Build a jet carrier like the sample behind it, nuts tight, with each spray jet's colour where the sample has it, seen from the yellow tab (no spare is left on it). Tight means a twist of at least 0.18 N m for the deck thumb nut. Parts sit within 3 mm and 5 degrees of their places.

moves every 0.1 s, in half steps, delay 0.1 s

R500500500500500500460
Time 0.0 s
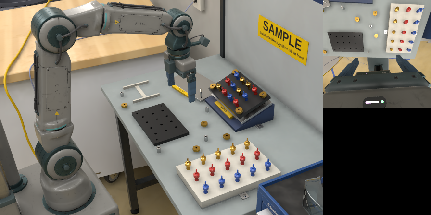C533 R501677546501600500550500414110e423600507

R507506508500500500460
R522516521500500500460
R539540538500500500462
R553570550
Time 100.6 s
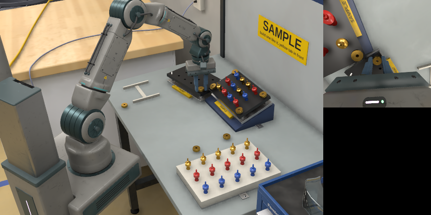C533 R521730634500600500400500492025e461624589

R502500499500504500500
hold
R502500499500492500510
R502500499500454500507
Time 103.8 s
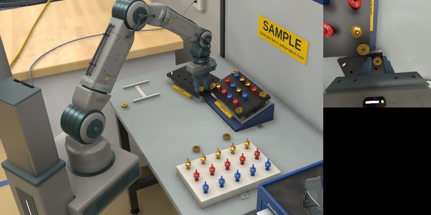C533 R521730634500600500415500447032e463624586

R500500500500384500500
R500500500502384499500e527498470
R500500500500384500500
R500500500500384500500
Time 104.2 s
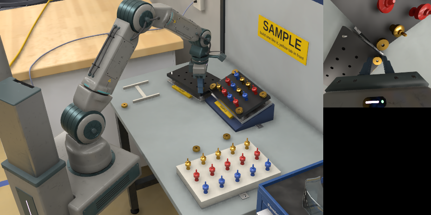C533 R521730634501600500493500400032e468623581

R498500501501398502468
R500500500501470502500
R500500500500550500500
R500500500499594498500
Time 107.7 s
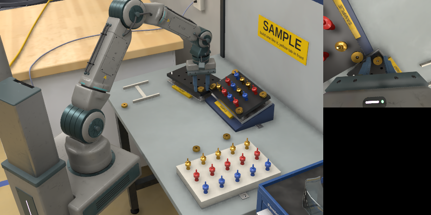C533 R521730634500600499400500494036e461624590

R495466489500488500500
R492464458500468500500
R488474423500448500500
R493482397501434502500
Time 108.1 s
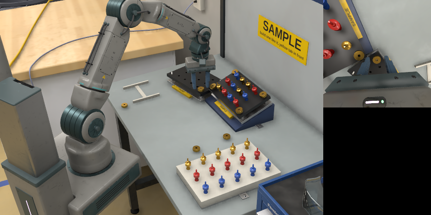C533 R520725630500600499401500483042e459621586

R499488386501426502500
R507496385500424500500
R516500386500424500500
R528504387500424500500
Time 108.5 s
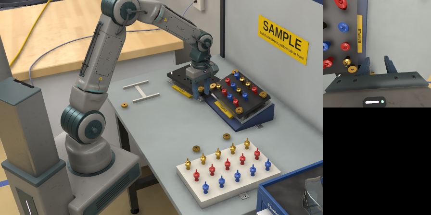C533 R520722608500600500422500437042e458613571

R537508388500424500500e525494440
R545514393500424500500
R551520397498424501500
R556534408498424501500
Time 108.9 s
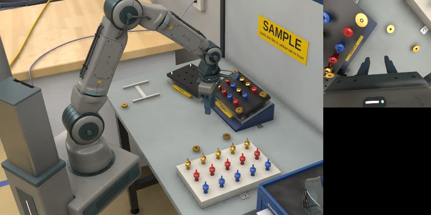C533 R527724585501600500466500406042e462611559

R557542421500428500500
R545544445500444500500
R526540472500462500500
R510524492500480500500
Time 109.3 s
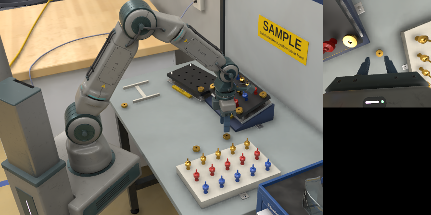C533 R538732568500600500515500401042e473616551

hold
hold
hold
hold
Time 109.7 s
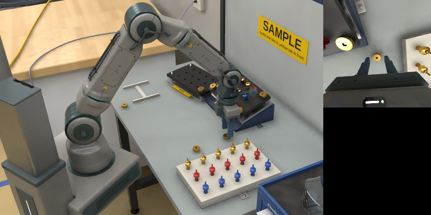C533 R540735567500600500524500403042e476617550

hold
R498512501
R496524500
R497530499
R500526500
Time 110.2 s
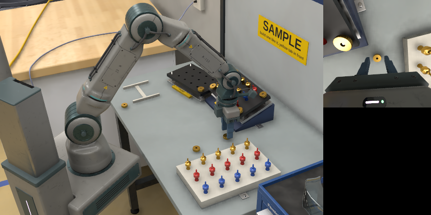C533 R539737568500600500523500403042e476618551

R500516500
hold
hold
R500500500500500500460
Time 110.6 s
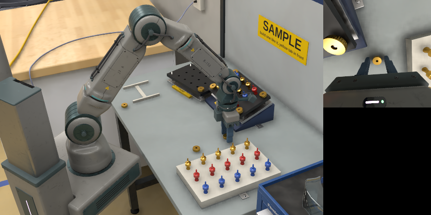C533 R539741567500600500523500403042e478620551

R500500500500500500460
R500500500500500500462
hold
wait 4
R497478503500488500500
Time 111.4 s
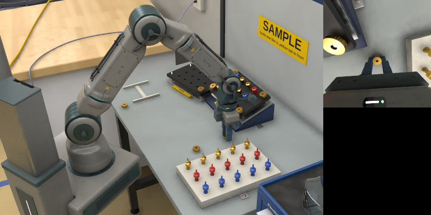C533 R539741567500600500523500403025e478620551

R489458511500474500500
R473444530500454500500
R458446551500434500500
R452450567500424500500
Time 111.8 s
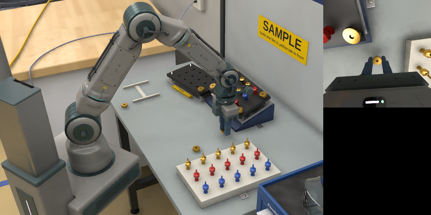C533 R537734570500600500540500408025e474616550

R453456575500424500500
R459464579501424502500
R464468586501422502500
R471472589500422500500e497502510
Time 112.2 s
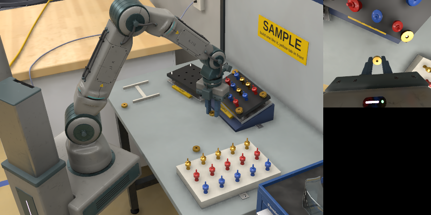C533 R527724585500600500582500443025e466611551

R479474593500424500500
R490478593500424500500
R496480597500424500500
R507482597500424500500
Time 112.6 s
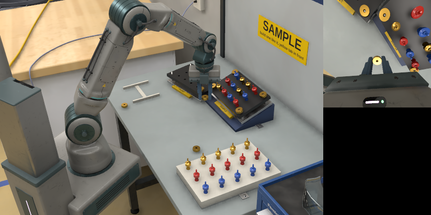C533 R522719604500600500600500496025e467613554

R515486595501424502500
R527490593503422501500
R535492592502422499500
R542496589502424499500
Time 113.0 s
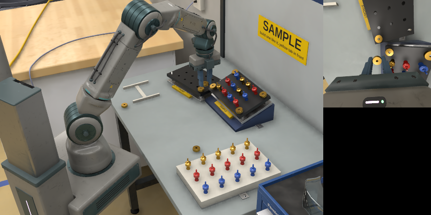C533 R525716624500600500587500550025e475620561

R549500584500424500500
R558508578500424500500
R559514571502426499500
R547522552502440499500
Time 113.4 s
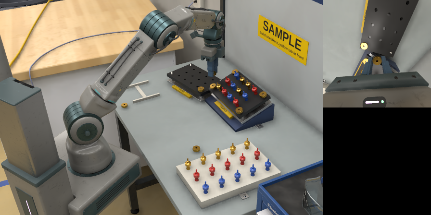C533 R533715640500600500554501584025e487634572

R532524532502456499500
R518516512501476497500
R506506504
R500498500500498500500
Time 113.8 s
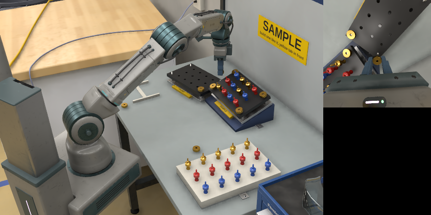C533 R542720650500600500516500599025e492646579

hold
hold
R499510503
R497522503
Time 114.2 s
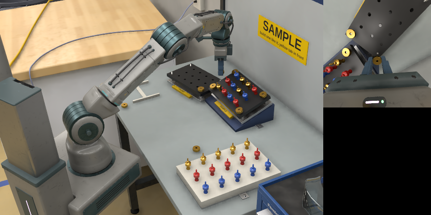C533 R542720650500600500515500599025e492646579

R497532503
R498534501
R500530500
R500524500
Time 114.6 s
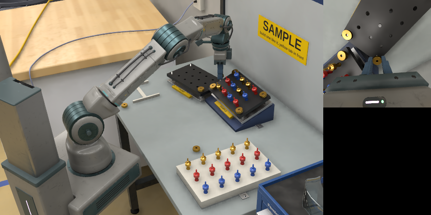C533 R542726651500600500515500599025e493648580

R500514500
hold
hold
R500502500500548500500
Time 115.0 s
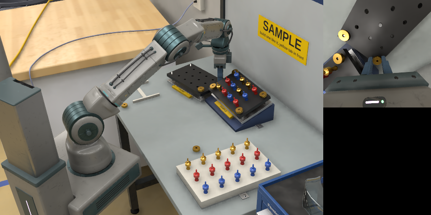C533 R542729650500600500515500599025e494649580

R501502502500596500500e490492508
R501502502499618498500
R501502502499618498500
R501502502499620498500
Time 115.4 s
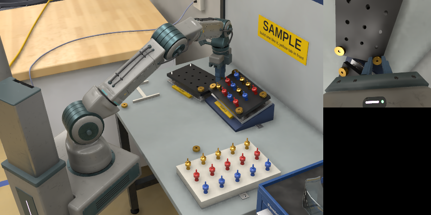C533 R542729650500600500564500577025e492647581

R501502502500620500500
R501502502500620500500
R499502503500618500500
R499502503500618500500
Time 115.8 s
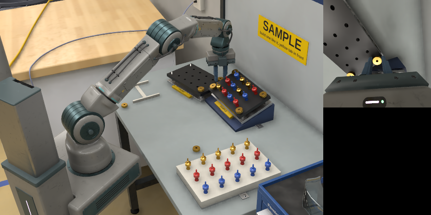C533 R542729650500600500600500502025e488645585

R499502503500618500500
R499502503499620498500
R499502503500620500500
R499502503500620500500e487500516
